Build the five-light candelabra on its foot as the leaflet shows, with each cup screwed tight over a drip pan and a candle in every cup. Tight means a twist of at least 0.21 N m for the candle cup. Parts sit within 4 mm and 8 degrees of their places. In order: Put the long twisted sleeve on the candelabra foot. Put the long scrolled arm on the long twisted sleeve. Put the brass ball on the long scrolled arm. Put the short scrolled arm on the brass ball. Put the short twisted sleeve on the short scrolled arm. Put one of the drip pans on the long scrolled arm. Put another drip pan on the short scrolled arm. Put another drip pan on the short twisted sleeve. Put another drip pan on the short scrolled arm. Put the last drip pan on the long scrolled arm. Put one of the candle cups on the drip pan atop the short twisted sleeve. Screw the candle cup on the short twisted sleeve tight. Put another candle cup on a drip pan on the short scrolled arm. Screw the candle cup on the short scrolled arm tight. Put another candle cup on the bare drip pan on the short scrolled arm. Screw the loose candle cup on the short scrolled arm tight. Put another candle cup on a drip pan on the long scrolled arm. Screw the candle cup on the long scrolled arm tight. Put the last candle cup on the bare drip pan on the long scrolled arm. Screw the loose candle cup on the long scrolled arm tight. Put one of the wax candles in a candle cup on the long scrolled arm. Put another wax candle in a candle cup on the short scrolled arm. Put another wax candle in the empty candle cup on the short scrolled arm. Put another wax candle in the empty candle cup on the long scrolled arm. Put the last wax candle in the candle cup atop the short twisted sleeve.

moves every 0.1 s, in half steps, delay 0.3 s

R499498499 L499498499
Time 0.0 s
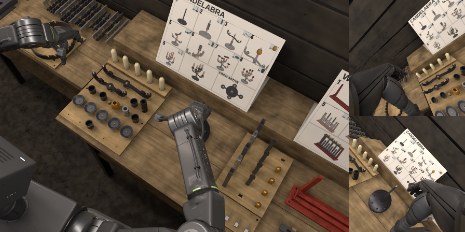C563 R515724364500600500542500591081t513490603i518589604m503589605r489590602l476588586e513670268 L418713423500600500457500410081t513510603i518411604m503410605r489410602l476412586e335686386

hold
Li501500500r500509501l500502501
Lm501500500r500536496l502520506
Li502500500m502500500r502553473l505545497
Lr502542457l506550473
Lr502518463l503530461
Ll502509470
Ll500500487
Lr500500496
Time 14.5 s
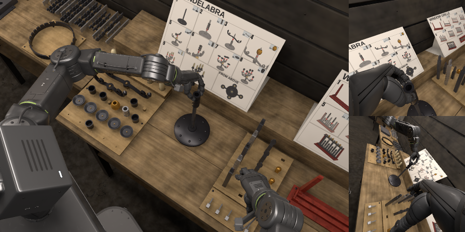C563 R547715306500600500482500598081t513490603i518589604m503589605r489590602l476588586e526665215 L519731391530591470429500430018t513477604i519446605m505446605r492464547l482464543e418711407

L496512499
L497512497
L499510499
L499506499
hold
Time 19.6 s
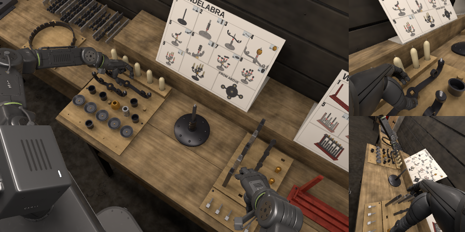C563 R546715306500600500482500598081t513490603i518589604m503589605r489590602l476588586e526665215 L451785443528590468423501436041t512487604i519434605m505434605r492466555l482467550e370709403

hold
hold
L500496497
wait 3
L500508497
L500516497
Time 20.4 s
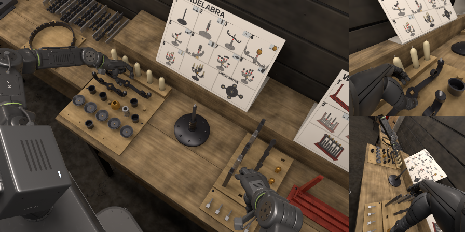C563 R546715306500600500482500598081t513490603i518589604m503589605r489590602l476588586e526665215 L451785443528590468423501436041t512487604i519434605m505434605r492466555l482467550e370709403

L500524497
L500522497t500497500i500503500m501503500
L497516497t500495500i500505500m501505500
L498508496t500493500i500507500m500507500
L500502497500502500500t500489500i500510500m500510500
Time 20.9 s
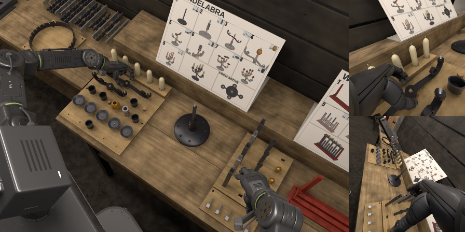C563 R546715306500600500482500598081t513490603i518589604m503589605r489590602l476588586e526665215 L451789443528590468423501436038t512486604i519436605m505436605r492466555l482467550e371711403

Lt501493499i500503499m500503499
L500498500500502500500t502483495i499507498m500506497r500500498l501500498
L499498499500502500500t503472489i499512496m499511495
L500498500t503471488i499514496m499513495r500500497
L500498500t504470488i498516495m499515495l500500498
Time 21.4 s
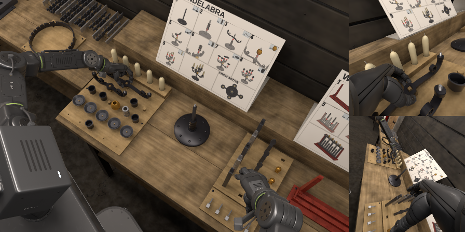C563 R546715306500600500482500598081t513490603i518589604m503589605r489590602l476588586e526665215 L451790442527590467423500437025t512479604i520442605m505442605r492466554l482467549e371712403

Lr500500498
Lr500500498l500500498
Lr500500498l501499498
L499494499
L499476499t503469487m500513495r500500498l500500498
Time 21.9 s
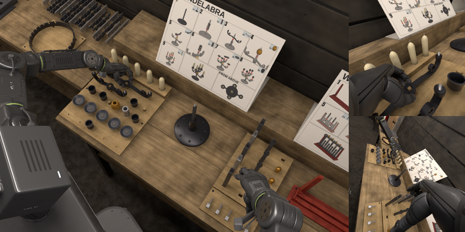C563 R546715306500600500482500598081t513490603i518589604m503589605r489590602l476588586e526665215 L451790442527590467422500437022t513479604i519443605m504444605r492466551l482467546e372712403

L501454499
L505432497501500501500
L514420494r499499499l500499499
L539410489501500501500
L563408483
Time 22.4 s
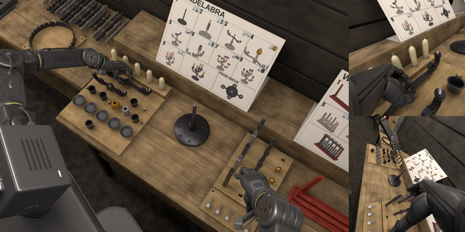C563 R546715306500600500482500598081t513490603i518589604m503589605r489590602l476588586e526665215 L452784442527591467422500437022t512478604i519443605m504444605r492466548l482467544e370708403

L585414476501500501500e529488515
R500500497 L596422470503500503500m501514494r500499499l500499500
L604428464
L605432460503498500500
L605436451503498500500
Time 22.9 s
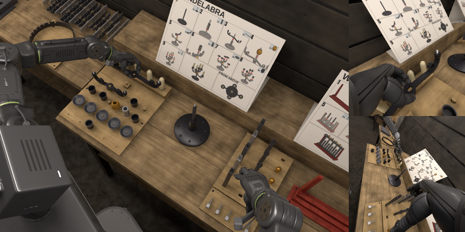C563 R546715306500600500482500598081t513490603i518589604m503589605r489590602l476588586e526665215 L465766439525591468422500437022t512478604i519443605m504444605r491465547l482465543e373704405

L604440446503498500500
L601444437
L598448429503500503500
L593452419
L587454414504500501500
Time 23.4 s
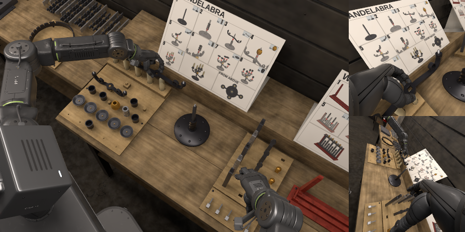C563 R546715306500600500482500598081t513490603i518589604m503589605r489590602l476588586e526665215 L488753428525592470423500436022t512478604i520443605m506444605r492465547l482465543e387706409

L581456406
L575458403503498500500e584500499
L569464398501498501500e585500495
L562470397501500501500e583502491
L550480411501500501500e572504489
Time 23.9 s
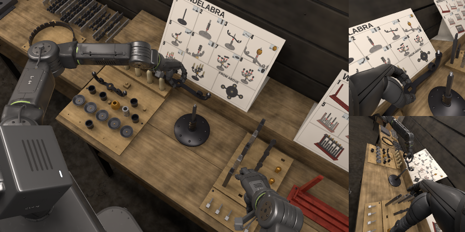C563 R547715306500600500482500598081t513490603i518589604m503589605r489590602l476588586e526665215 L508744410523593472423500436022t512478604i520443605m506444605r492465547l482465543e404708410

L537490428e557504489
L520496456
hold
hold
hold
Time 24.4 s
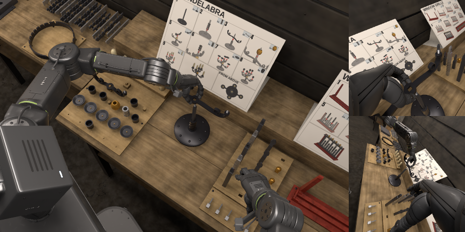C563 R547715306500600500482500598081t513490603i518589604m503589605r489590602l476588586e526665214 L519740392522594474424500435022t512478604i520443605m506444605r492465547l482465543e417709408

hold
hold
hold
hold
hold
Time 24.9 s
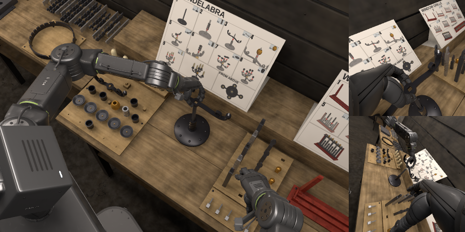C563 R547715306500600500482500598081t513490603i518589604m503589605r489590602l476588586e526665214 L519740391523594473423500436022t512478604i520443605m506444605r492465547l482465543e418709408

hold
L494500500
L496506502500504500500
L496510502500506497500
L497510500500506497500
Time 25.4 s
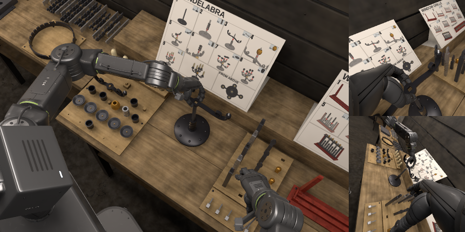C563 R547715306500600500482500598081t513490603i518589604m503589605r489590602l476588586e526665214 L519741391523594473423500436022t512478604i520443605m506444605r492465547l482465543e418709408

L497510500
L497510500500502500500
L497512500
L496512499
L496512499
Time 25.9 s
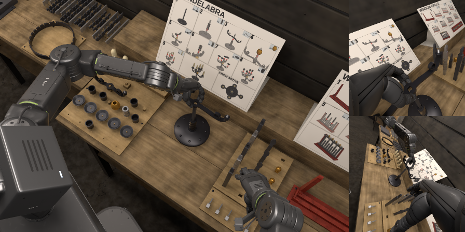C563 R547715306500600500482500598081t513490603i518589604m503589605r489590602l476588586e526665214 L519743392523593472421501438022t512478604i520443605m506444605r492465547l482465543e417710408

L496512499
L496512499
L497512500
L497510500
L497510500
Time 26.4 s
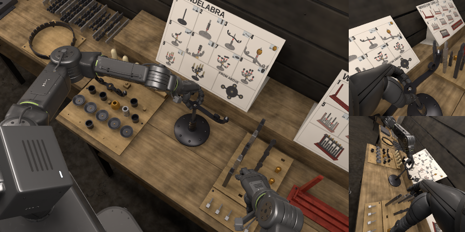C563 R547715306500600500482500598081t513490603i518589604m503589605r489590602l476588586e526665214 L518747392522594472421500438022t512478604i520443605m506444605r492465547l482465543e416712408

hold
hold
hold
L499526499
L499556499500498500500
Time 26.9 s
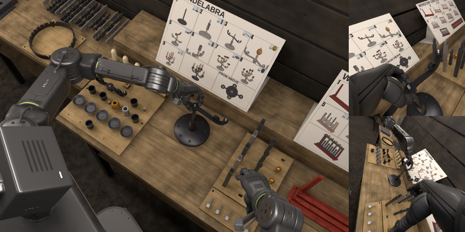C563 R547715306500600500482500598081t513490603i518589604m503589605r489590602l476588586e526665215 L518749392522594472421501438022t512478604i520443605m506444605r492465547l482465543e416713407

L497582500500496500500
L496592499500494500500
L496590499e502536486
L497580497501496499500e505532486
L499552499
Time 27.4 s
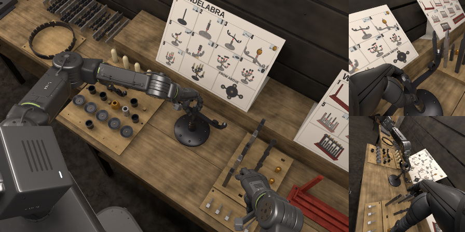C563 R547715306500600500482500598081t513490603i518589604m503589605r489590602l476588586e526665215 L518763392522594473423500437022t512478604i520443605m506444605r492465547l482465543e416719405

Lt505470487m499514493r500499500
hold
hold
hold
L497498500500502500500
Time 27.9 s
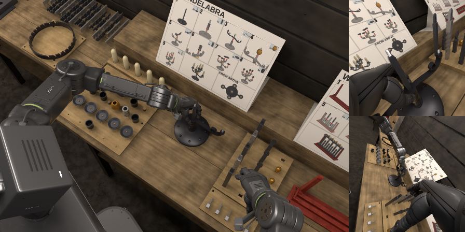C563 R546715306500600500482500598081t513490603i518589604m503589605r489590602l476588586e526665215 L518772392523594474423501436022t513478604i520443605m506444604r492464547l482465543e416723404

L497498500500506500500
L499498501500510500500
L500498500500510500500t502476492i499511497m499510496
Lt500492498i500504499m500503499
Lt499500500i500499500m500499500
